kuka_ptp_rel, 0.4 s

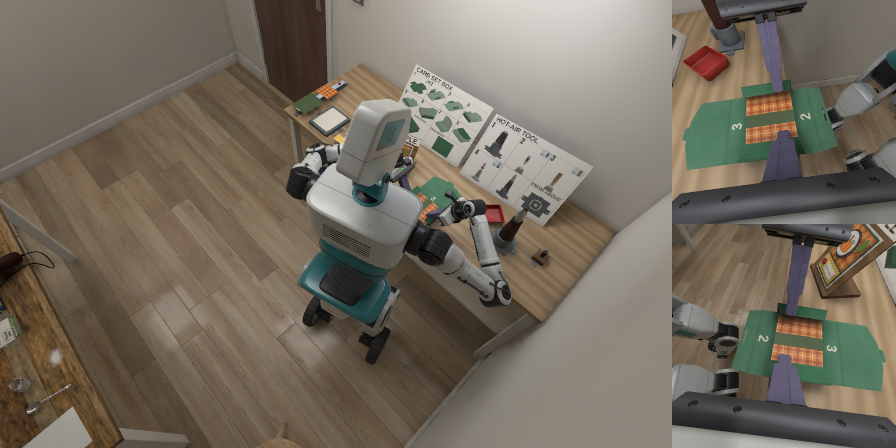R joints 10 52 -16 129 -105 80 -29, 367 -162 53, 16 55 -82, 96 -29 0, 0. L joints 55 22 -62 97 -98 80 -44, 402 -50 53, -17 -54 -82, -95 30 0, 0. Torso joints 316. Base. Camera -552 -260 1365, 44 27 -85, 51 -86 -1

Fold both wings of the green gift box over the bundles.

R: PTP_REL {A1 8.80, A2 -1.22, A3 -3.76, A4 1.63, A5 -2.21, A6 7.80, A7 10.22}
R: GRIP(39.3)
L: PTP_REL {A1 -1.41, A2 0.73, A3 1.01, A4 0.03, A5 1.26, A6 -1.44, A7 -1.47}
